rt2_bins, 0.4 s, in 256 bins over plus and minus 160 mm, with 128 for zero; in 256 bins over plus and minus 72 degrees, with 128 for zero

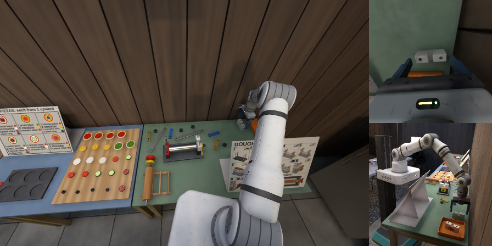R 724 -110 57, 0 0 -100, 94 34 0, 98. Base. Camera 0 166 810, 64 13 -76, 20 -98 0

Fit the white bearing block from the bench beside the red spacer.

0 128 128 115 128 127 128 120 128 128 128
